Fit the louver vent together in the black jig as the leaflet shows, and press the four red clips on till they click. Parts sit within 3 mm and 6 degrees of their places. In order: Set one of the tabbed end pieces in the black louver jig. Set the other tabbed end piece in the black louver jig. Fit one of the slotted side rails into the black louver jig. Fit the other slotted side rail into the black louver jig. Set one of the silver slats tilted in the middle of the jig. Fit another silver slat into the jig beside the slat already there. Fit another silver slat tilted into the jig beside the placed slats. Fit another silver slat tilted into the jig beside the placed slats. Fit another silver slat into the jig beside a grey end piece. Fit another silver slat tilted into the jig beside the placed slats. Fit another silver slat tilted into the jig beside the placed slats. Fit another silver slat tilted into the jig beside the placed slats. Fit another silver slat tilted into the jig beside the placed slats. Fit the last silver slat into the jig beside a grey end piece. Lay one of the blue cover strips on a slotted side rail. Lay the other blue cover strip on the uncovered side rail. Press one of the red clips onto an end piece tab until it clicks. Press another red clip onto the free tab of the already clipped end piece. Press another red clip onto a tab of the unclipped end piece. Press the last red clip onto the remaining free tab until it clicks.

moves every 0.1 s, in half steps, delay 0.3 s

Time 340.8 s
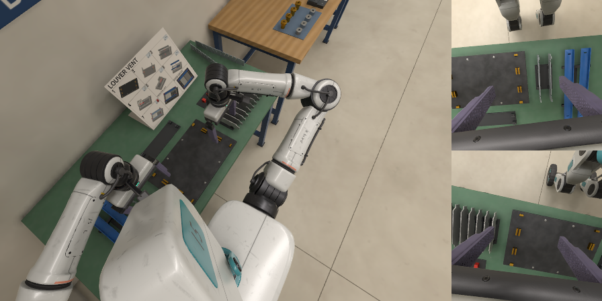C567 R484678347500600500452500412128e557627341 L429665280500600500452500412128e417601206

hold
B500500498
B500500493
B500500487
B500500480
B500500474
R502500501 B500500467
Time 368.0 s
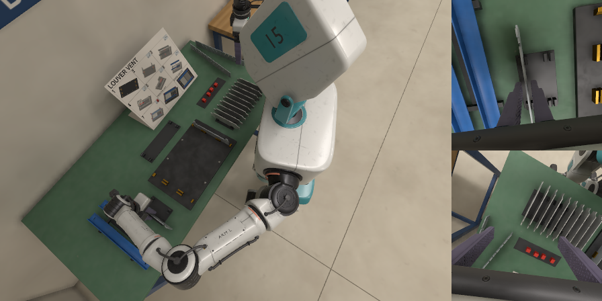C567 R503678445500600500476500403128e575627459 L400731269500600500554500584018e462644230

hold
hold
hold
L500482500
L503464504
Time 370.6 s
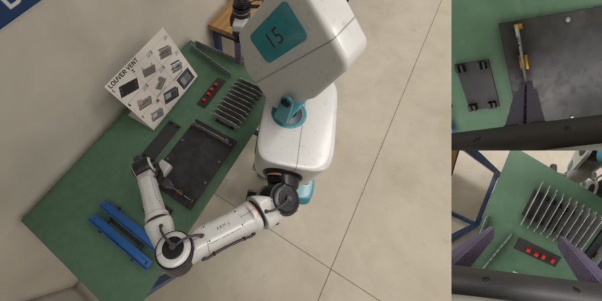C567 R503678445500600500476500403128e575627459 L420726299500600500554500584002e459638238

hold
hold
L500502500500500500512
hold
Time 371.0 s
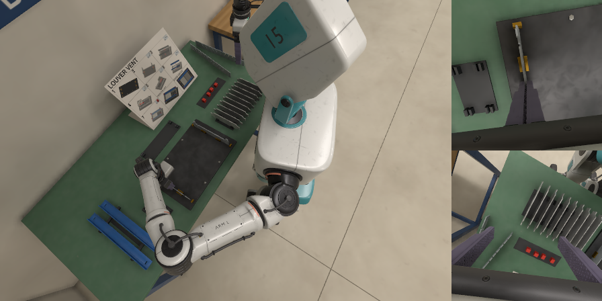C567 R503678445500600500476500403128e575627459 L420729299500600500554500584002e459639239

hold
hold
hold
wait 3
R500500500500500500460 L500484500
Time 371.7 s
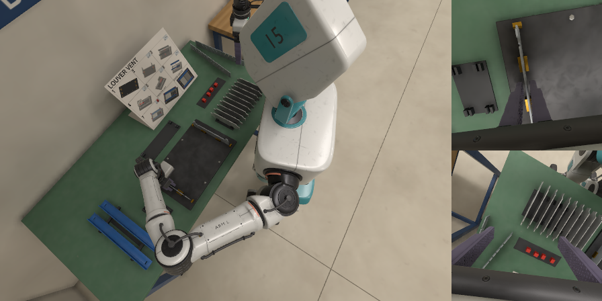C567 R503678445500600500476500403128e575628459 L420730299500600500554500584014e459639239

R500500500500500500460 L501464498
R500500500500500500460 L502438496500498500500
L501418494e516462491
R500500500500500500460 L507410483500494500500
R500500500500500500460 L513414468500488500500
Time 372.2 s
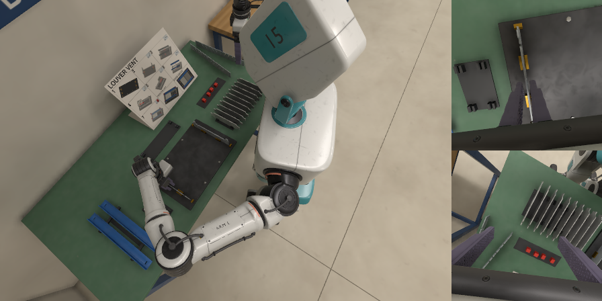C567 R503678445500600500476500403128e575627459 L420724299500600500554500584014e459638238

R500500500500500500460 L520430447500482500500
R500500500500500500460 L527450430498478499500
R501500498500500500472 L532474417499474497500
L533494411499472497500
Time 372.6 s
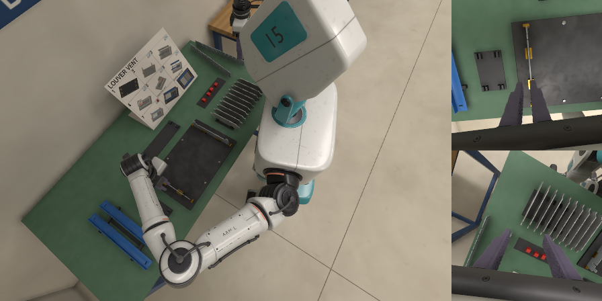C567 R503678445500600500476500403055e575627459 L422705294499600501548500588014e465630233

L533504411498472499500
L533504415498472499500
L524502436498478499500e546522459
L516502459498486499500
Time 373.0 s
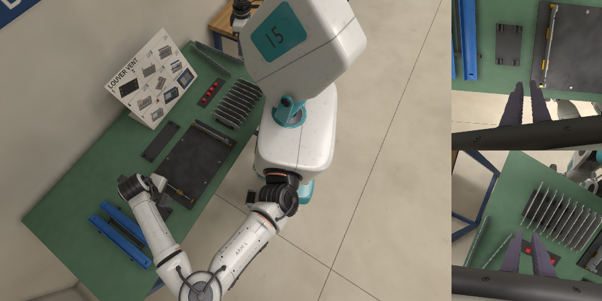C567 R503678445500600500476500403019e575627459 L429700275500600500529500596014e476632219

R499500502 L507502479
hold
hold
hold
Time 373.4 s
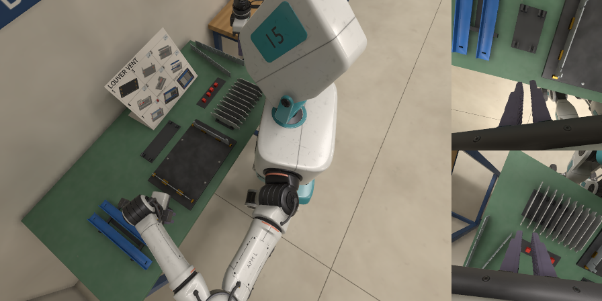C567 R503678445500600500476500403019e575627459 L434701263500600500515500599014e486638209

hold
R501500503500504500500
R502500508500510500500
R503500511501516503500
R505500516501524503500
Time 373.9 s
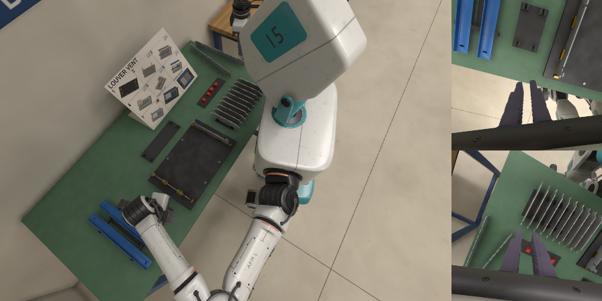C567 R503678445500600500476500403019e575627459 L434701262500600500515500599014e486638209

R507502520501530503500
R507502524501536503500
R508502527499544502500
R511504529499550502500e515508497
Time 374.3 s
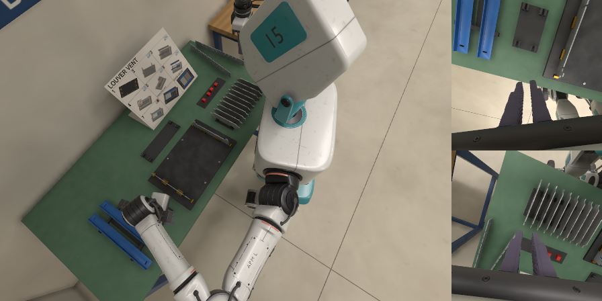C567 R504678448499600500464500407019e577629459 L434701262500600500515500599014e486638209

R512506532499554502500e518518501
R513508535498558504500e518522501
R515510536498562504500e516522500
R516512536499566502500e516522500
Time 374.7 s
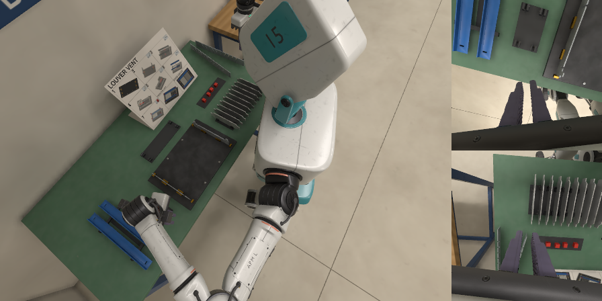C567 R506679454497600500436498423019e580631459 L434701262500600500515500599014e486638209

R515514536496570503500e515528502
R513518535495572502500e514532503
R514520533495574502500e510532503
R512522532495574502500e508530502 L500500500500498500500
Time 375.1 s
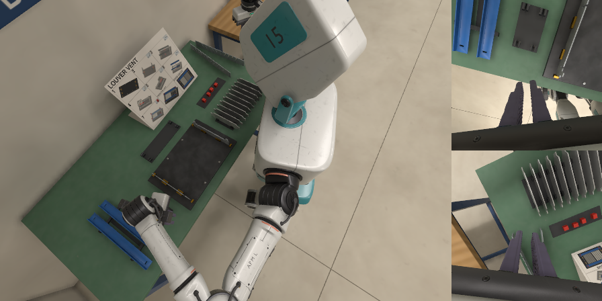C567 R509681462494600501408495461019e584636459 L434701262500600500515500599014e486638209

R513524530494574499500e504536505
R510526528494576499500e502536505 L500500500
R506526526494576499500e500532504
R505526523493574496500e497530505
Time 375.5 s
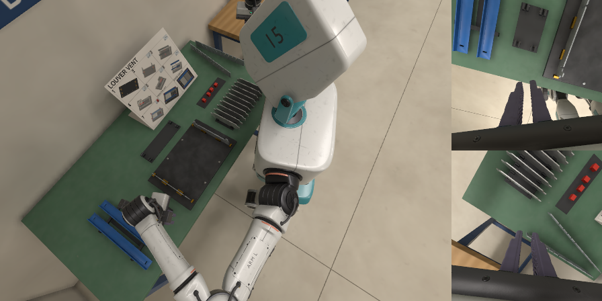C567 R512685469492600499402493517019e587643459 L434701262500600500515500599014e486638209

R505526521493572496500e494530506
R500526521495570497500e495524504
R498524520497568496500e491524504 Le500500500
R498522517497566496500e488524505 Le500500500
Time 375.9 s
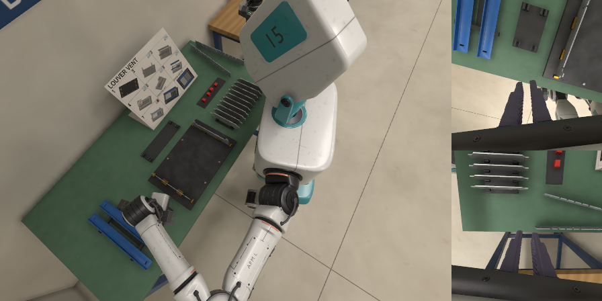C567 R514691475493600497428497569019e587650461 L434701262500600500515500599014e486638209

R497520514497562496500e488522505 Le500500500
R497520514498558495500e487518502
R497516514498554495500e489512503
R495514513500552496500e487512502
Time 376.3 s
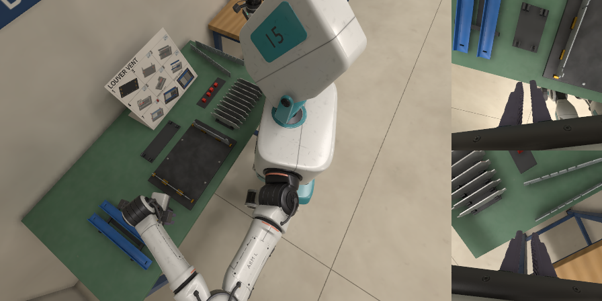C567 R514697479494600497472501596019e585656462 L434701262500600500515500599014e486638209

R496512511502548496500e490516501
R496510511502542496500e489510503
R497510510502536496500e487508502
R496508507501532498500e492506502
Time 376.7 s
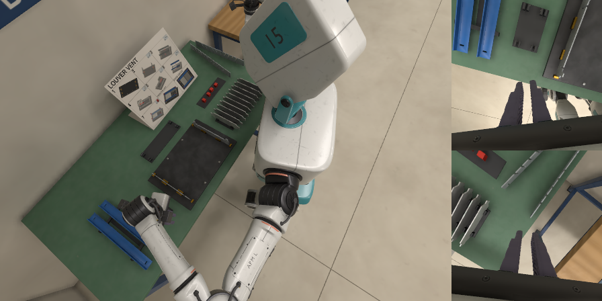C567 R513701482497600498515503599019e582659463 L434701262500600500515500599014e486639209

R496504507501528498500e495502502
R499504506501522498500e495502502
R497502505501516498500
R499502502501510498500
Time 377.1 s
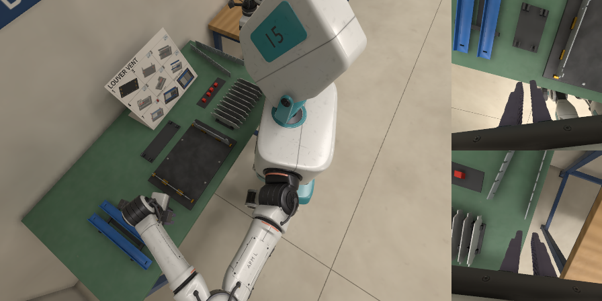C567 R512703484499600499543501590019e580661463 L434701262500600500515500599014e486638209

R500502500500506500500
hold
hold
R483506511
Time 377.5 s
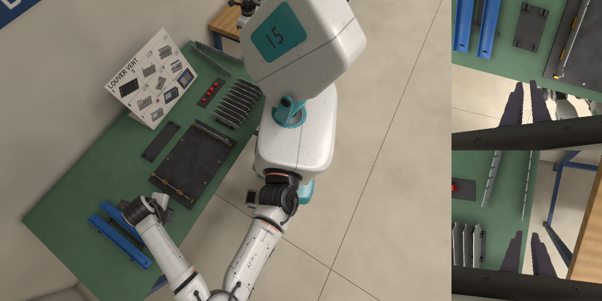C567 R512703485500600500555500584019e579661464 L434701262500600500515500599014e486638209

R461512522
R436520533501498498500
R417526543
R408528547502498501500
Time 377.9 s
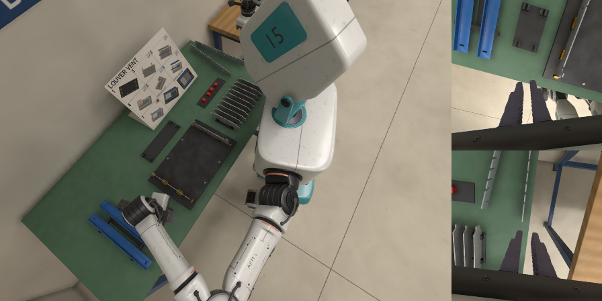C567 R510704486500600500556500583019e578660464 L434701262500600500515500599014e486638209

R407528549e407460503
R407530552504498502500e397460496
R408530550
R423536540
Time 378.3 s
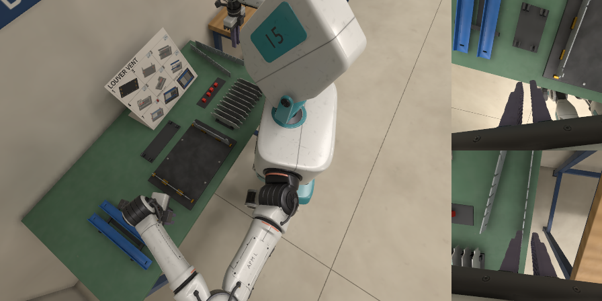C567 R493709495501600499555500584019e562652467 L434701262500600500515500599014e486638209

R441538532501498503500
R466540520
R484538509
R495522504
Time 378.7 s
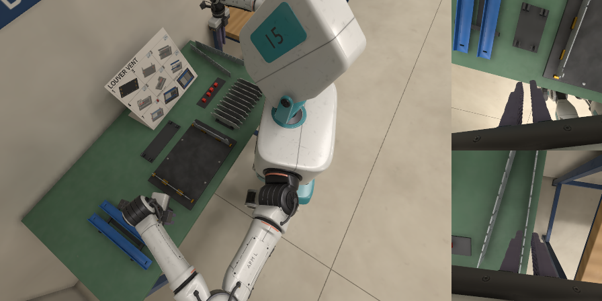C567 R475717505501600500554500584019e537647465 L434701262500600500515500599014e486638209

R499506502
hold
hold
R500514500
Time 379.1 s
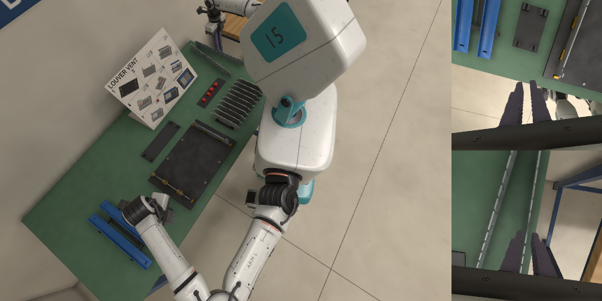C567 R470724508500600500553500585019e529650463 L434701262500600500515500599014e486638209

R500530500
R500536500
R500532500
R500520500
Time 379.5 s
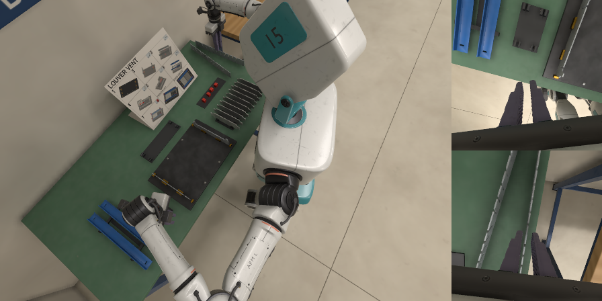C567 R470725508500600500553500585019e530650463 L434701262500600500515500599014e486638209

hold
hold
R500500500500500500482
hold
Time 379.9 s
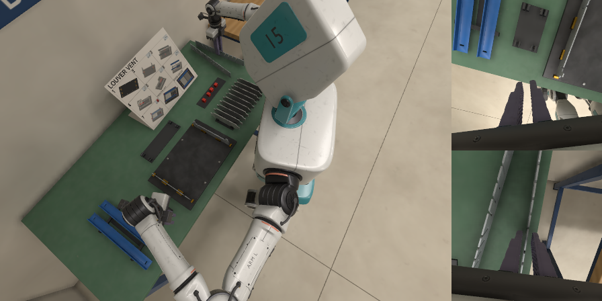C567 R470732508500600500553500585019e529653463 L434701262500600500515500599014e486638209

hold
hold
hold
hold
R501478498
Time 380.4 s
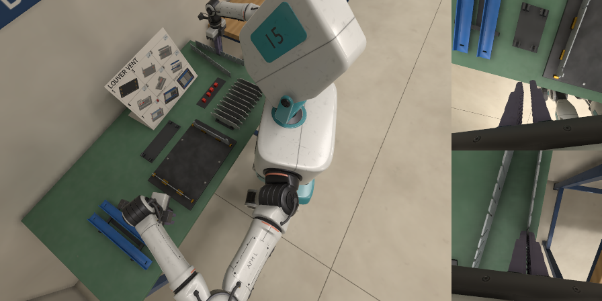C567 R470732508500600500553500585003e529653463 L434701262500600500515500599014e486638209

R501456494500498500500
R506434476500492500500
R515424451500482500500
R525440427500472500500
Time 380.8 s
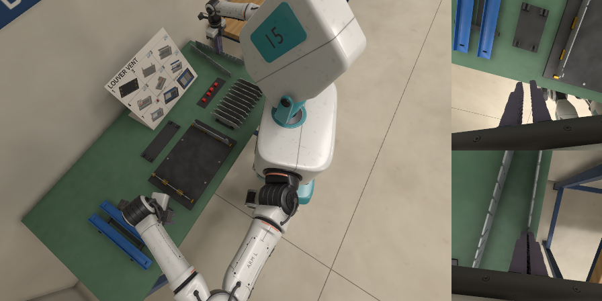C567 R470730508500600500553500585002e530652463 L434701263500600500515500599014e486638209

R531468407498466499500
R533486399498464499500
R533494399498462499500
R534496398496462498500
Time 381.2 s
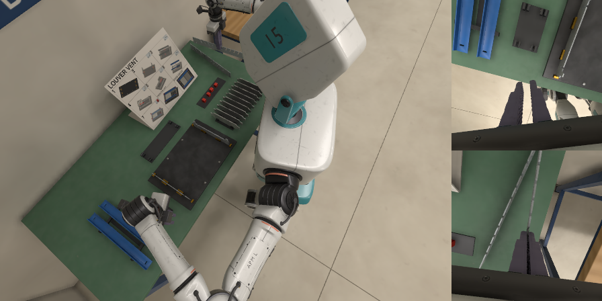C567 R473716498499600501542499591002e542647466 L434701262500600500515500599014e486638209

R532496397496462498500
R532498397496462498500
R530498396496462498500
R528496392498462499500
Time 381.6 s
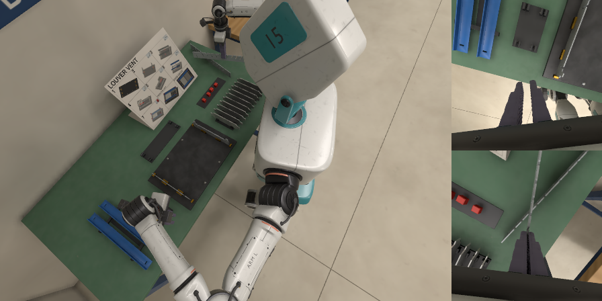C567 R480714476499600502515498599002e555650467 L434701262500600500515500599014e486638209

R524496390498462499500e496492498
R520496390496464498500e487482499
R513496390496468498500
R506496389498470499500
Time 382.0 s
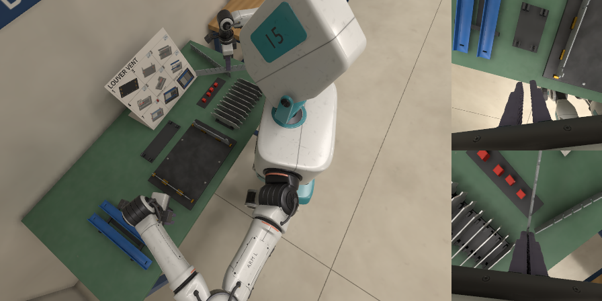C567 R486713453499600502486498599002e560652467 L434701262500600500515500599014e486638209

R501496386498470499500
R496496388498472499500
R489496387496474498500
R484494388496476498500e399454467
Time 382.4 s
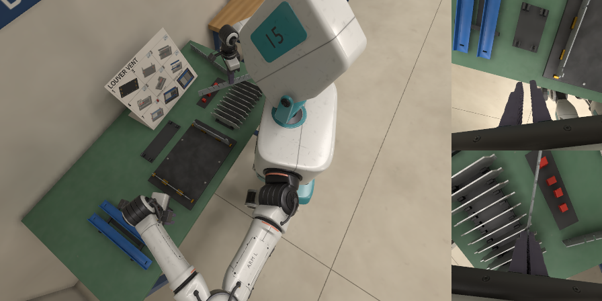C567 R489712429499600501461498592002e554647467 L434701262500600500515500599014e486638209

R479494390498478499500e394452455
R473494391498482499500e392458443
R467496390498484499500e394468435
R464496391497484501500e402474425
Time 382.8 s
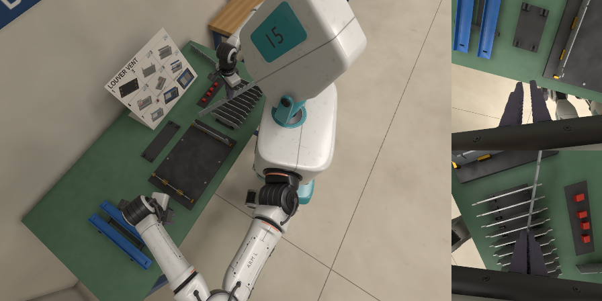C567 R487710404499600501443499582002e534638462 L434701263500600500515500599014e486638209

R461494392497486501500e412476419
R461492392497486501500
R461494392498486499500
R461494394498486499500
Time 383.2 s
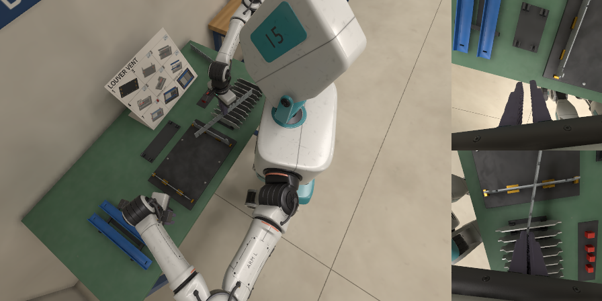C567 R480709381500600502433498574002e510630448 L434701262500600500515500599014e486638209

R461494394497486501500
R461496392497486501500
R461496392497486501500
R462500395497488501500e467508402
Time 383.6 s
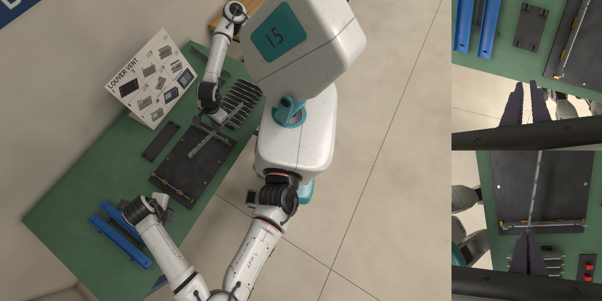C567 R472708358500600502425499567002e494627428 L434701262500600500515500599014e486638209

R464508400497488501500e475512404
R471524420497490501500
R479538443497492501500
R488544468
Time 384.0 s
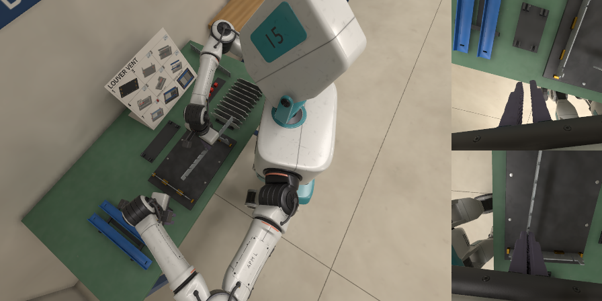C567 R463707335500600501419500559002e484629406 L434701262500600500515500599014e486638209

R495540488499498502500
R498524495
hold
hold
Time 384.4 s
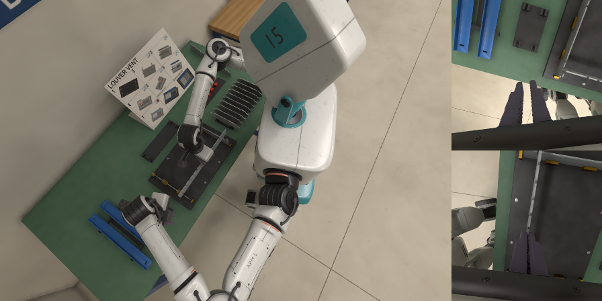C567 R459714323500600501416500554002e481634393 L434701262500600500515500599014e486638209

R500500500
hold
R498506499
R498512499498500499500
R498522499
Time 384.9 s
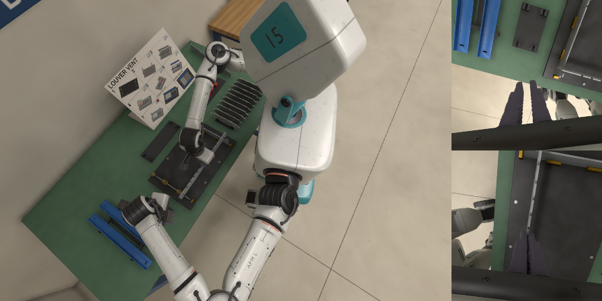C567 R458717322500600500416499553002e480636392 L434701262500600500515500599014e486638209

R499528502
R500532500
R500534500
R500530500
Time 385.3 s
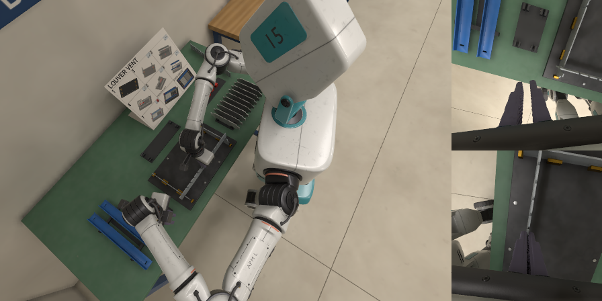C567 R458721322500600500416500554002e480637392 L434701262500600500515500599014e486638209

R500522500
R500512500
hold
hold
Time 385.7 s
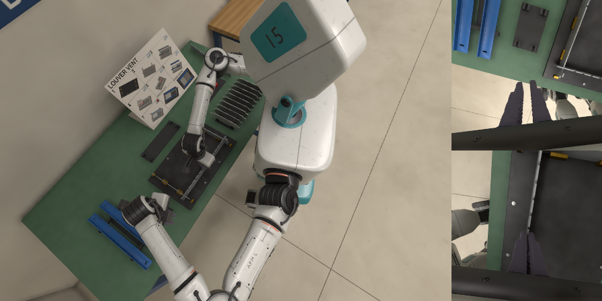C567 R458728322500600500416500554002e479641392 L434701262500600500515500599014e486638209

R500504500500500500512
hold
hold
L500500500
hold
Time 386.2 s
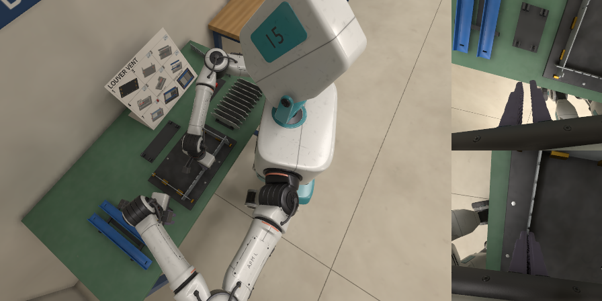C567 R458729322500600500416500554003e479642392 L434701262500600500515500599014e486638209

hold
R500478500
R500454504500502500504
R499432518500506500500
R498422540500512500500
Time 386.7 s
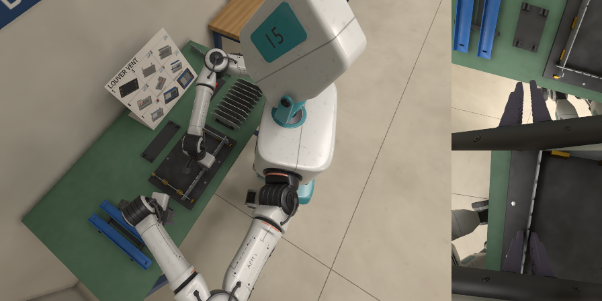C567 R458729322500600500416500554014e479642392 L434701262500600500515500599014e486638209

R500438571500520500500
R500464596501528498500
R498488606501532498500
R499500609501534498500e532490591
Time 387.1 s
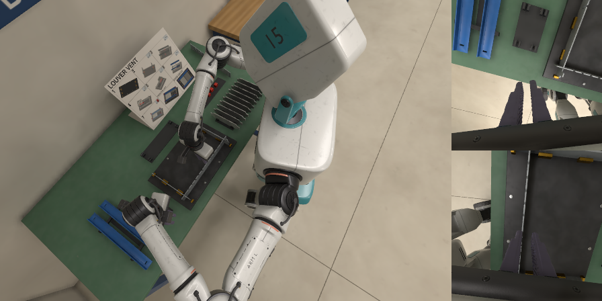C567 R458714328499600499419500559018e481634397 L434701262500600500515500599014e486638209

R499504609501534498500e538490588
R499504609501532498500
R499504609501532498500
R498506611503532499500
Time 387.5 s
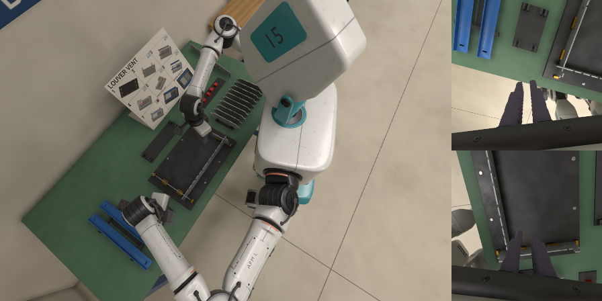C567 R458711352500600499437500577018e487630417 L434701262500600500515500599014e486638209

R499504609503532499500
R499504609500534500500
R498504611500532500500e560508561
R498504611503532499500e555506549
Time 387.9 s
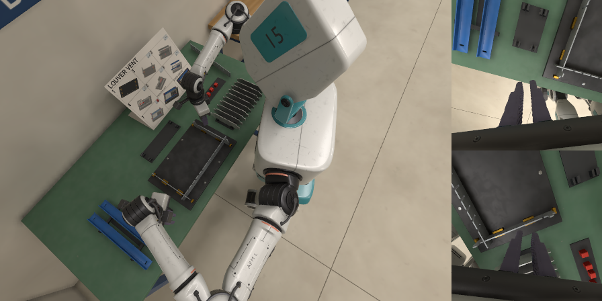C567 R457712377500600500458500591018e498631436 L434701262500600500515500599014e486638209

R497504608503534499500e554510543
R497504608501534498500e553514541
R497504608500532500500e551514535
R498504611502532501500
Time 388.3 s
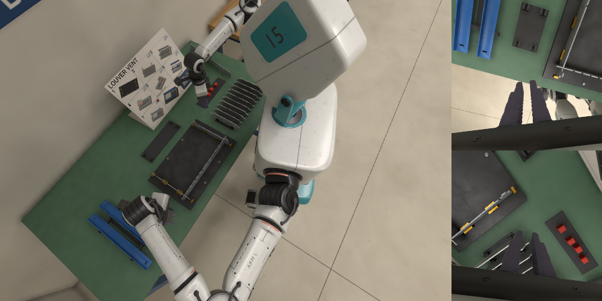C567 R457713401500600499482501598018e511633450 L434701262500600500515500599014e486638209

R499504609503532499500
R499504609503532499500
R496506610503532499500
R496504610502532501500
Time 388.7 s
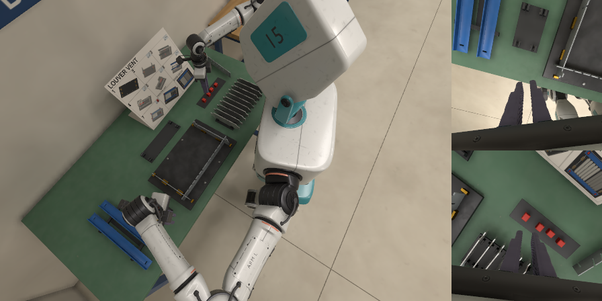C567 R457714425500600499508501600018e523637458 L434701262500600500515500599014e486638209

R499504609502532501500e518504508
R499504609500534500500
R497504608502534501500
R497506608503532499500
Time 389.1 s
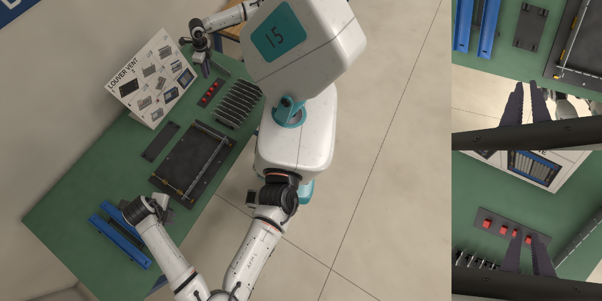C567 R457715450500600499532501595018e530640462 L434701262500600500515500599014e486638209

R497506608503532499500
R497508605502532501500
R497516592502526501500
R497524571503520499500
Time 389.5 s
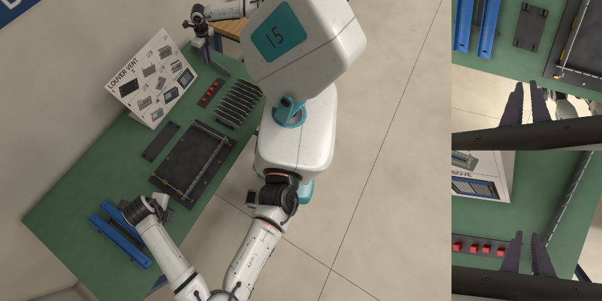C567 R456716474500600499555501583018e531642462 L434701262500600500515500599014e486638209

R497532542503512499500
R496534516502506501500
R498522504
hold
